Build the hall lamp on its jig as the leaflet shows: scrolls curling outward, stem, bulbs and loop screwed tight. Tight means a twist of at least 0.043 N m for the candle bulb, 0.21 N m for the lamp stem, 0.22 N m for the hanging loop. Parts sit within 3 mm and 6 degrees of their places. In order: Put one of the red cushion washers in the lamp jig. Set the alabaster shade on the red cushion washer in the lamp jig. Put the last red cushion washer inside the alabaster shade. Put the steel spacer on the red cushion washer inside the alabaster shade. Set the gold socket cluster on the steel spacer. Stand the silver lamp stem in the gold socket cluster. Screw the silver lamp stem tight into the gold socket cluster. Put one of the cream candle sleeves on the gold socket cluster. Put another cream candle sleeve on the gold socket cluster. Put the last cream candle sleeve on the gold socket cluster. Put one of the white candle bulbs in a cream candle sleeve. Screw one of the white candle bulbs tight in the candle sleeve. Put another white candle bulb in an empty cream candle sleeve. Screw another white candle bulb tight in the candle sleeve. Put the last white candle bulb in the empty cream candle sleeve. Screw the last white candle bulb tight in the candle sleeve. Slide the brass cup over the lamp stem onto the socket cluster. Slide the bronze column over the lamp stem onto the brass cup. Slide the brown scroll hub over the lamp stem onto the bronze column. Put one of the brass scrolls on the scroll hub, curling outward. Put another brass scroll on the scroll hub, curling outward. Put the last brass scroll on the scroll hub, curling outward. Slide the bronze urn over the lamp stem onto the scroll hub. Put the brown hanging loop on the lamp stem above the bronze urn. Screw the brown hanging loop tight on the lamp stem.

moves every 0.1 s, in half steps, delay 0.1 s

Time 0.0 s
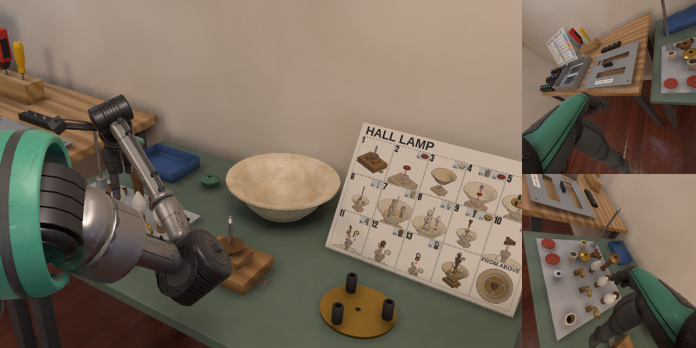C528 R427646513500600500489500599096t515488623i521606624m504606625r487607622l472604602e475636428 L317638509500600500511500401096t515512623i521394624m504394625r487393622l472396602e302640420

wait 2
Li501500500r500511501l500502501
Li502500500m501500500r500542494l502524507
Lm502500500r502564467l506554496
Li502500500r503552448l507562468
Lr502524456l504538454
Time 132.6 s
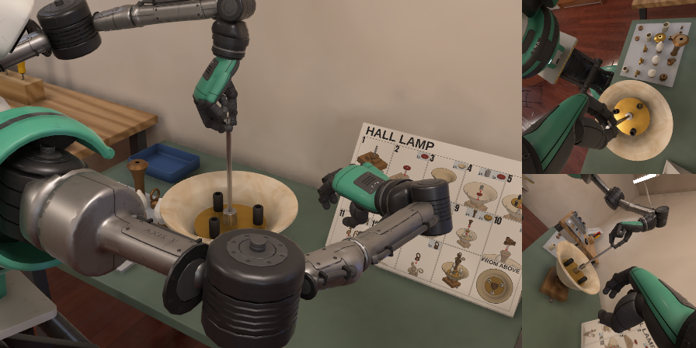C528 R534626454490581557438450560028t515525624i524568625m506569625r490540566l479539560e499588356 L486606501541590512586457527000t519459623i523443626m505447624r490457556l478458551e411566517

hold
hold
L499498498500498500500t498487495i499508497
L499498498500494500500t497492497i499505498m500501499r500501502l500501501
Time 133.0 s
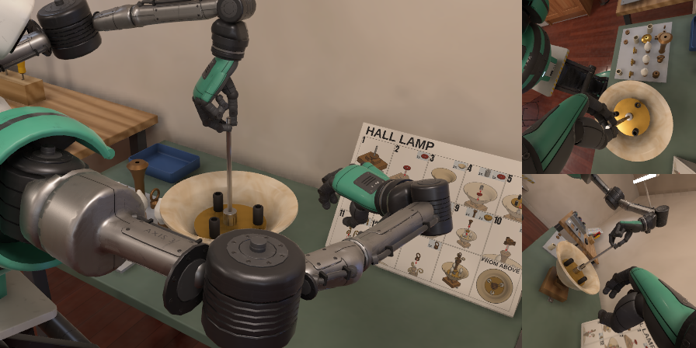C528 R534626454490581557438450560028t515525624i524568625m506569625r490540566l479539560e499588356 L486606501541591508589458518000t519459623i523443626m505447624r490457556l478458551e411566517

L497498497502488499500t496501500i500500499m501496501r500501504l500501503e496492501
L497498497502476499500t496508501i500496500m501493502r500502508l501503506e499484498
L499496496500444500500t496508501i500496500m501493502l501502507e497484497
L501496494500410500500t497507501m501492502
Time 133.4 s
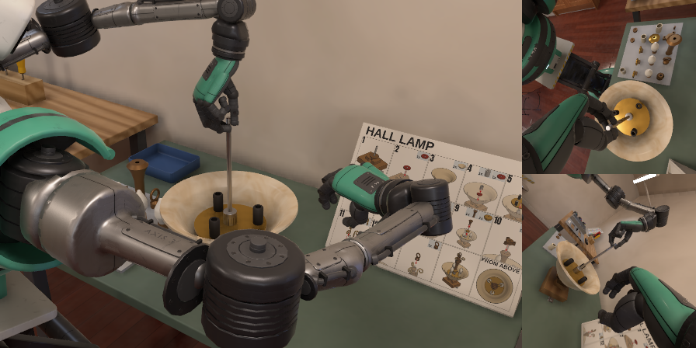C528 R534626454490581557438450560028t515525624i524568625m506569625r490540566l479539560e499588356 L486606501540591514585458530006t516463624i524441625m506443624r490459562l478461555e411565516

Re502498499 L502500496500394500500t499503500i499498500r500500502e497494500
L503504497500392500500i500499500m500499500r500500502l500500501
L504500499500392500500i500501500m500501500
L506496498499392498500i500501500
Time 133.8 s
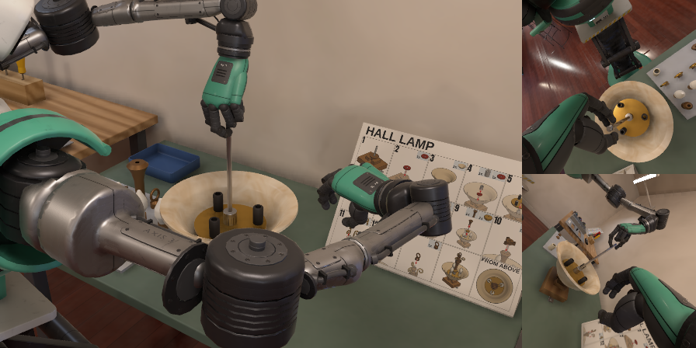C528 R534626454490581557438450560028t515525624i524568625m506569625r490540566l479539560e499588356 L486606501518591538540458581015t515468624i524438625m507437626r490459565l479461559e411563516

L503498497500392497500
L503498500502392499500e480486514
L504498502500392500500
L504498502500392500500e482480509
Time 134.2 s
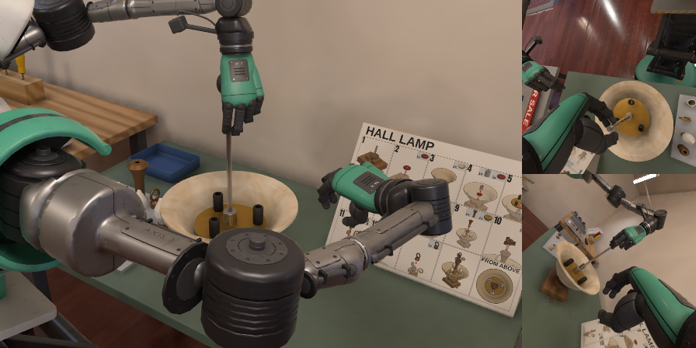C528 R534626453490581557438450560028t515525624i524568625m506569625r490540566l479539560e499588356 L486606501485590540469457585014t515468624i524439625m507439626r490459566l478461559e408562518

L504500505499390498500
L502500506500390497500e474468509
L501498504500392500500
L501496504500392500500
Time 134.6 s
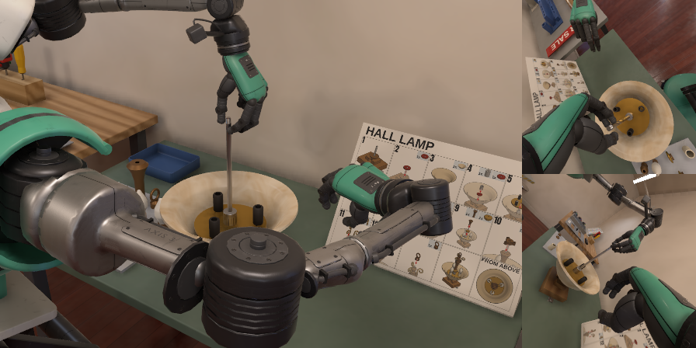C528 R534626454490581557438450560028t515525624i524568625m506569625r490540566l479539560e499588356 L486606501461591517417457537014t515468624i524439625m507439626r490459566l478461559e404557520

L501500504500392500500e484468493
L499500506500392500500
L499500506502392499500e491464482
L498498504502390499500
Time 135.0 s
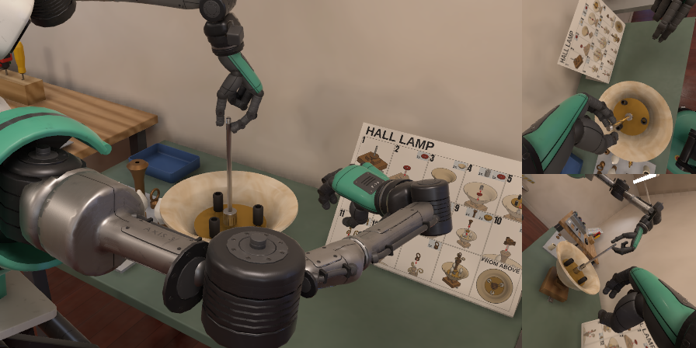C528 R534626453490581557438450560028t515525624i524568625m506569625r490540566l479539560e499587356 L486606501460590484416457466014t515468624i524439625m507439626r490459566l478461559e401551519

L495498504500390500500e500470474
L495498504500392500500
L495498504500392500500e509476470
L496498501500396500500
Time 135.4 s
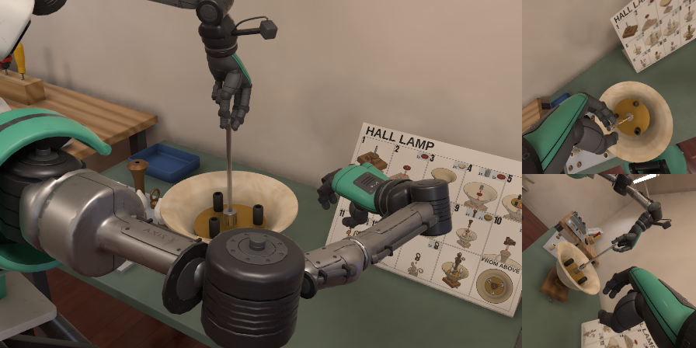C528 R534626453490581557438450560028t515525624i524568625m506569625r490540566l479539560e499588356 L486606501485591461466458416014t515468624i524439625m507439626r490459566l478461559e400544514

L494498499501412502500e511498486
L496498498501436502500e510514502
L498500501500466500500
hold
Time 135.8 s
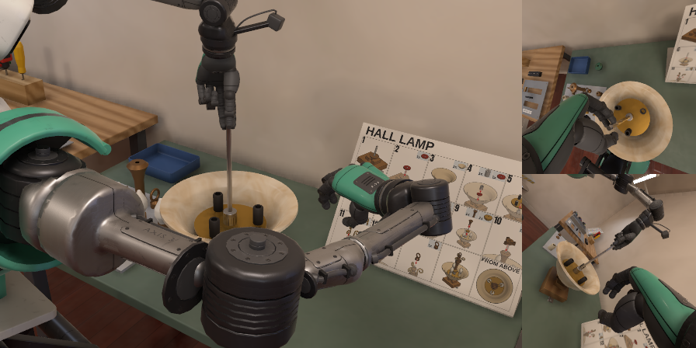C528 R534626453490581557438450560028t515525624i524568625m506569625r490540566l479539560e499587356 L486606501508591459518458411014t515468624i524439625m507439626r490459566l478461559e402543511

L500498500500498500500
L499498498
hold
Lt500498500i500503500m500504499
